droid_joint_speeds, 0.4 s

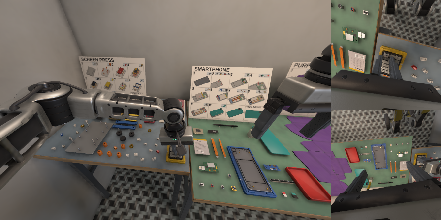R joints 104 73 -70 129 -64 113 -118, 289 -277 250, 0 0 -100, 0 100 0, 110. L joints 89 9 -101 96 90 -69 78, 378 -67 39, -3 -17 -98, 14 97 -18, 19. Torso joints 404. Base. Camera 127 -3 441, 80 -3 -60, -3 -100 0

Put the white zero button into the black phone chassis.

[0.00, -0.01, 0.00, 0.00, 0.00, 0.00, 0.01, 0.00, 0.20, 0.25, 0.07, 0.25, 0.14, -0.10, 0.01, 0.82, 0.000, 0.000, 0.000, 0.000]
